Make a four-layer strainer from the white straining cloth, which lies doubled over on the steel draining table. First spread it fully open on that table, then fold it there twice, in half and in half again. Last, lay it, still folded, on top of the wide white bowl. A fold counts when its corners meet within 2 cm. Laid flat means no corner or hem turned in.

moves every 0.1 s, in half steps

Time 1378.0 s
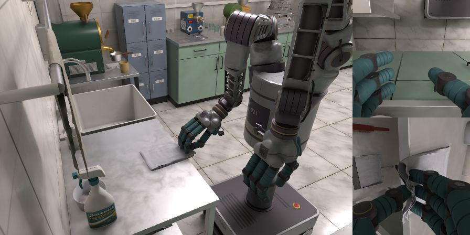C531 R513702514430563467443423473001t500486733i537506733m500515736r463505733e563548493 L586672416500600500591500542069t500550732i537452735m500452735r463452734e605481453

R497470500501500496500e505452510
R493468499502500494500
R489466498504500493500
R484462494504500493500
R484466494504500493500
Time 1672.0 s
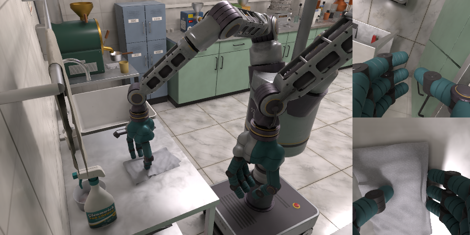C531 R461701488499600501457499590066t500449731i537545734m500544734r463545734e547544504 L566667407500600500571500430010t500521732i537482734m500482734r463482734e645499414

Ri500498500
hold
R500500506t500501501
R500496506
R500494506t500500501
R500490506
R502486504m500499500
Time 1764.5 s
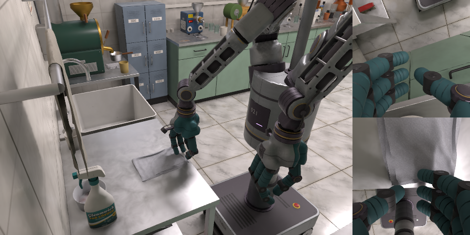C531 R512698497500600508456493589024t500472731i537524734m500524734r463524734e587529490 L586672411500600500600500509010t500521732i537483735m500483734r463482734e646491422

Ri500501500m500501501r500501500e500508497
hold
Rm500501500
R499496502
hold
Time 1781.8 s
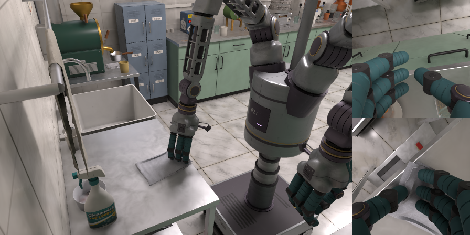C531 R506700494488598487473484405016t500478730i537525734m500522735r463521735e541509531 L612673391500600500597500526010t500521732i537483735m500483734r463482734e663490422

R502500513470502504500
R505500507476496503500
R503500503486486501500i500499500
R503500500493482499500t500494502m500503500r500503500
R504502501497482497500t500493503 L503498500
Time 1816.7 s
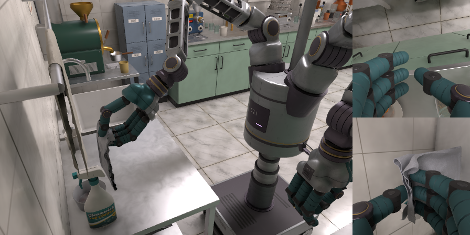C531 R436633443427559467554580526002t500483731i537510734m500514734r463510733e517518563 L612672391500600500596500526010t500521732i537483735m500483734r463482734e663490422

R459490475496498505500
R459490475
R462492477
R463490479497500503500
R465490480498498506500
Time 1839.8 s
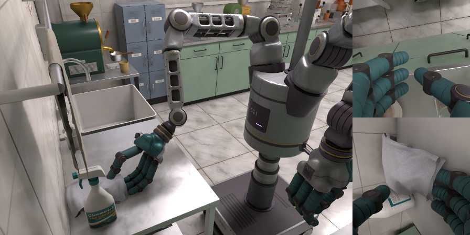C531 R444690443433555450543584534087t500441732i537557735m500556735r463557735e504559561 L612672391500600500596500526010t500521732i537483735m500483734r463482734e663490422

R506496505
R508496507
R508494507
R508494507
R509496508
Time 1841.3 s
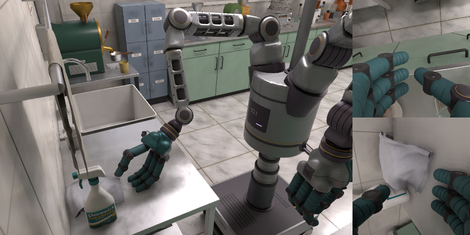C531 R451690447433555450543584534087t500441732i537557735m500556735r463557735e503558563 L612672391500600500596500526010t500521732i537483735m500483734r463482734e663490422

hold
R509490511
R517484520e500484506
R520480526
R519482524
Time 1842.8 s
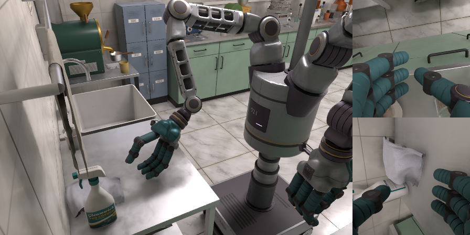C531 R461683458433555450543584534087t500441732i537557735m500556735r463557735e503549571 L612672391500600500596500526010t500521732i537483735m500483734r463482734e663490422

R507486535 L475488502499506504500t500503500i500496500m500496500r500497500
R513474570e496472547 L448480502499512510500t500509500i500491500m500491500r500491500
R516468588e497462561 L432474505498514511500t500514500i500485500m500486500r500486500
R514470584e499468560 L430478508498514511500t500517500i500483500m500483500r500483500
R514474578e500472558 L428482507497514513500t500518500i500482500m500482500r500482500
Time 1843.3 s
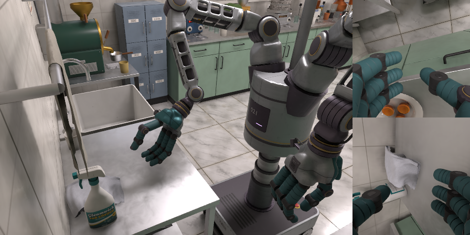C531 R465677475433555450543584534087t500441732i537557735m500556735r463557735e503542582 L597668391492600500598508516040t500535732i537467735m500467734r463467734e662489422

R512476574e501474557 L427484505498516514500t500518500i500483500m500483500r500483500
R512476574e504476554 L425486507497516516500
R510476574499500502500e505474555 L426486510497516516500t500507500
R511478573 L424488514497518516500
R511480570 L422490514498518517500m500499500
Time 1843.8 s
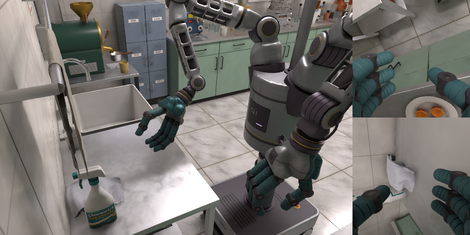C531 R468671493433554450543584534087t500441732i537557735m500556735r463557735e504534598 L577666393480598500598520500069t500550732i537452735m500453734r463453734e660492419

R509480566 L420492513498518517500
R507482562 L420492513498518517500
R507484562 L419494514497518519500
R507486559 L415494516497520519500
R506486558 L412498519496522520500
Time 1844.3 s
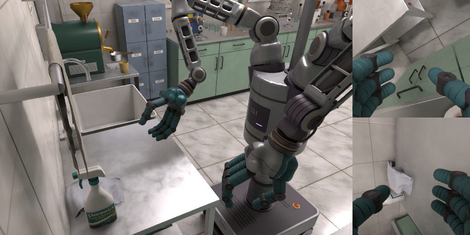C531 R470667509433555450543584534087t500441732i537557735m500556735r463557735e507528611 L554665397467594503593533483069t500550732i537452735m500453734r463453734e657499414

R504488556e513482537 L408500521496524520500
R501488557 L401502525494526522500
R501488557 L399504528493528523500e480564459
R501490557 L393508532492530525500
R504490554 L395508533493530526500
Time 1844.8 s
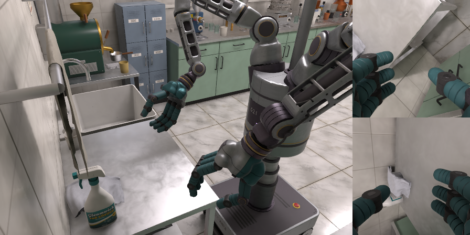C531 R470665523433555450543584534087t500441732i537557735m500556735r463557735e512523622 L527667404452587510578547458069t500550732i537452735m500453734r463453734e652513404

R502490552 L395510533493530526500
R501490548 L395512533493530526500
R502492547 L393514535493530526500
R500492545 L395514533493528526500
R500492543500500500500 L396516534493528526500
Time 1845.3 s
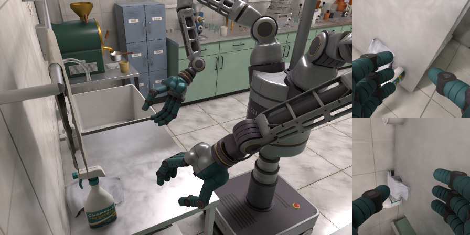C531 R470663535433555450543584534087t500441732i537557735m500556735r463557735e517519633 L498670413440577521552557437069t500550732i537452735m500453734r463453734e645540393

R501492538 L399516534495526524500
R501492533 L404518531494522522500
R500494527e508494512 L410518528494520519500
R501496520 L420518526496514517500
R501496511 L428516522497510513500
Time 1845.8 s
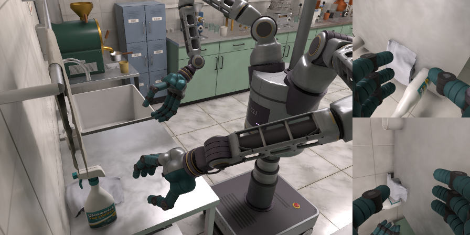C531 R470662542433555450543584534087t500441732i537557735m500556735r463557735e520517638 L474675421435569532529561427069t500550732i537452735m500453734r463453734e635570390

R500496506 L439516519498504511500
L446516514498500509500
L451516513498498509500
L454516513498500509500
L457518513499500507500e466550515
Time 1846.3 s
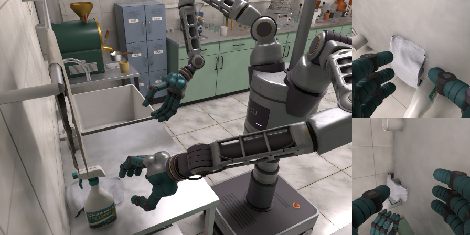C531 R470662542433555450543584534087t500441732i537557735m500556735r463557735e520516638 L459680425432565534523562425069t500550732i537452735m500453734r463453734e624582393

L460518510e467548517
L465518510499498504500e468540515
R503498503 L470522511499498504500e468534515
L476522506499498504500e474532515
L480516504e478526513
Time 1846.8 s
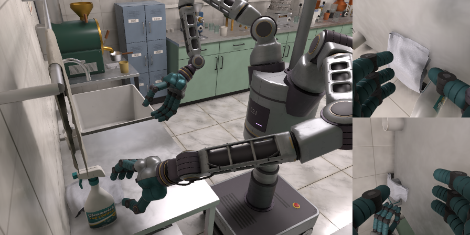C531 R470662542433555450543584534087t500441732i537557735m500556735r463557735e520516638 L450686427430563534521563425069t500550732i537452735m500453734r463453734e617593397

L490510502e482514508
hold
hold
hold
hold
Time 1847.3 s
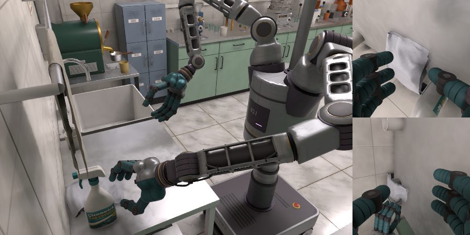C531 R470662543433555450543584534087t500441732i537557735m500556735r463557735e521516639 L449687427430563533521563425069t500550732i537452735m500453734r463453734e616594397

hold
hold
R503498500 L503496500
hold
R503496500
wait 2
L496500502
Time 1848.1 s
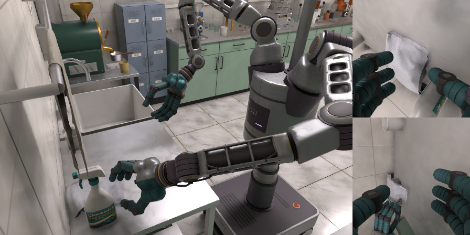C531 R470662542433555450543584534087t500441732i537557735m500556735r463557735e521517638 L449687427430563533521563425069t500550732i537452735m500453734r463453734e616594397

L489504504
L485506505
L483504504
L486504507
L488504505
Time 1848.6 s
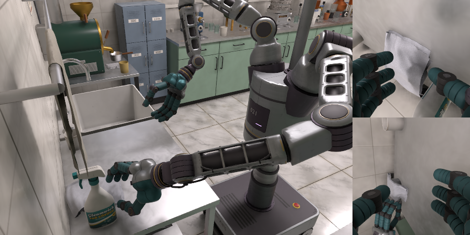C531 R470662542433555450543584534087t500441732i537557735m500556735r463557735e521517638 L445690428430563534521563425069t500550732i537452735m500453734r463453734e612596399

L489502504
L490502505
L492502506
L492502506
L490500505
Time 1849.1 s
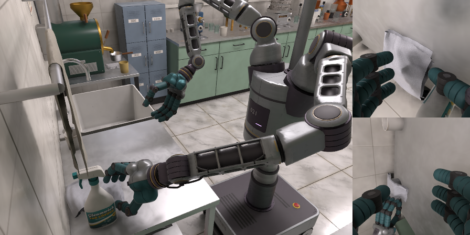C531 R470662542433555450543584534087t500441732i537557735m500556735r463557735e521517638 L442691429430563533521563425069t500550732i537452735m500453734r463453734e609598401

L492502506
L493502508
L495500506
hold
L500496500
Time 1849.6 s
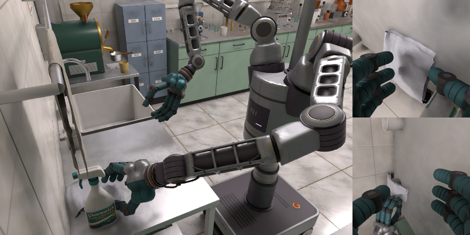C531 R470662542433555450543584534087t500441732i537557735m500556735r463557735e521517638 L440692430430563533521563425069t500550732i537452735m500453734r463453734e607599403

hold
hold
L499496502
L496498505
L492500506
L492500506
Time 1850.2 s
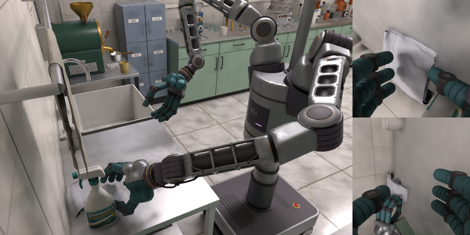C531 R470662542433555450543584534087t500441732i537557735m500556735r463557735e521517638 L439693431430563533521563425069t500550732i537452735m500453734r463453734e606599403

L495500506
L498500506
L500502503
L502502501
L503502500
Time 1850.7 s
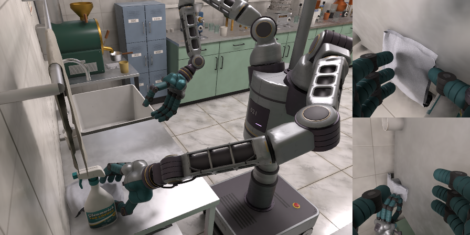C531 R470662542433555450543584534087t500441732i537557735m500556735r463557735e521517638 L438694431430563533521563425069t500550732i537452735m500453734r463453734e604600404

L502500501
L502500501
hold
Lt500502500
hold
Lt500503501
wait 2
L503500500t500503501
L504500498
L507500498t500504501
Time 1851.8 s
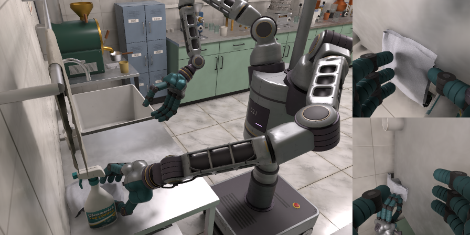C531 R470662542433555450543584534087t500441732i537557735m500556735r463557735e521517638 L438694431430563533521563425068t500549732i537452735m500453734r463453734e604600404

L508500497
L510500498t500505501
L511500499
L510500501t500505501
L510500501t500506501
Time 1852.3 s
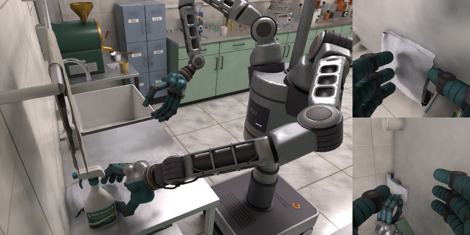C531 R470662542433555450543584534087t500441732i537557735m500556735r463557735e521517638 L439694431430563533521563425068t500549732i537452735m500453734r463453734e606600403

hold
hold
hold
L509500502t500506500
L510500504
L513502503
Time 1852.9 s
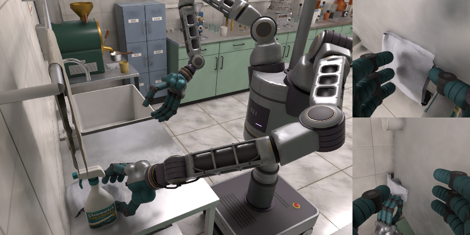C531 R470662542433555450543584534087t500441732i537557735m500556735r463557735e521517638 L440694431429563533521563425070t500551732i537452735m500453734r463453734e607599403

L511502502
L513502503
L513502503
L512502505
L512502505t500504501
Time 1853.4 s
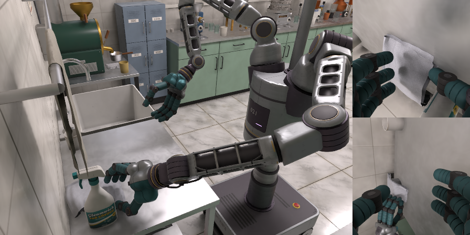C531 R470662542433555450543584534087t500441732i537557735m500556735r463557735e521517638 L442694431429563533521563425070t500551731i537452735m500453734r463453734e608598402

L512502505
L512502505
L512502508
L512502508
Lt500504502
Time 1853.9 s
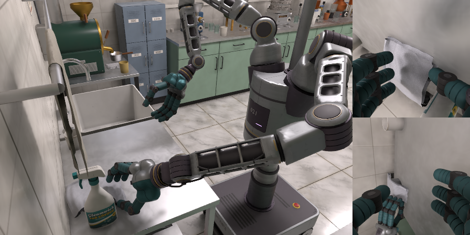C531 R470662542433555450543584534087t500441732i537557735m500556735r463557735e521517638 L444694432429563533521562425070t500551731i537452735m500453734r463453734e610597401

hold
L505502504
hold
hold
L503500503
L503498503
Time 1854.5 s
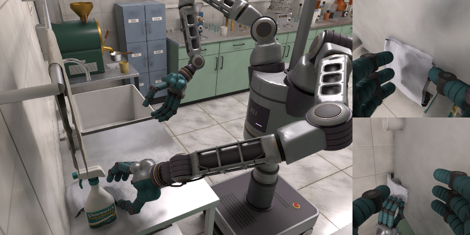C531 R470662542433555450543584534087t500441732i537557735m500556735r463557735e521517638 L445694432430563533521562425070t500551733i537452735m500453734r463453734e610596401

L503496500t500504500
L504494498
L507492495
L508490491t500502500
L509488489
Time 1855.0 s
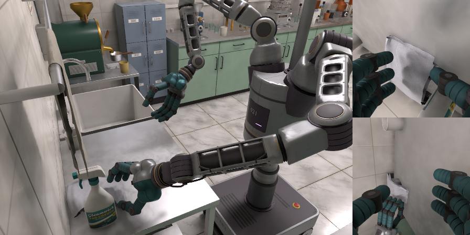C531 R470662542433555450543584534087t500441732i537557735m500556735r463557735e521517638 L446693431430563533521563425073t500554733i537452735m500453734r463453734e611596400

L512488486t500498499
L514488483t500497499
L514488483
L509490489t500498500
L504494498
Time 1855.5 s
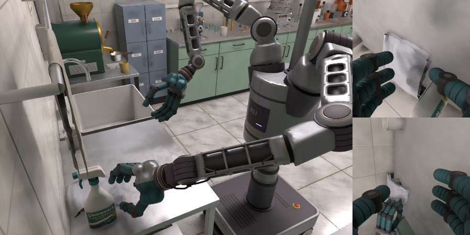C531 R470662542433555450543584534087t500441732i537557735m500556735r463557735e521517638 L448691427430563533521563425070t500551732i537452735m500453734r463453734e614596399

hold
hold
hold
L506496511
L511498520
L512498523
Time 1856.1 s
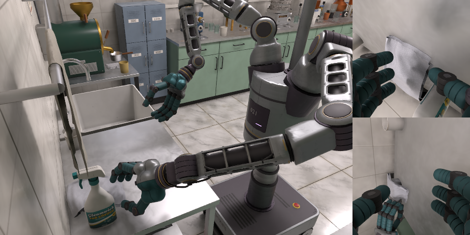C531 R470662542433555450543584534087t500441732i537557735m500556735r463557735e521517638 L449692430430563533521563425070t500551732i537452735m500453734r463453734e615595398

L509496521
L506498518e497508503
L501498520e493512505
L497498519e489508506
L494498516e485508508
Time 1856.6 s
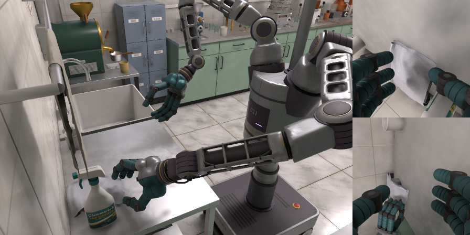C531 R470662542433555450543584534087t500441732i537557735m500556735r463557735e521517638 L449692435430563533521563425070t500551732i537452735m500453734r463453734e614593398

L494498513e485508508
L494498516e485508508
L493500515e482506508
L493498515e482506508
L496498507e486506507
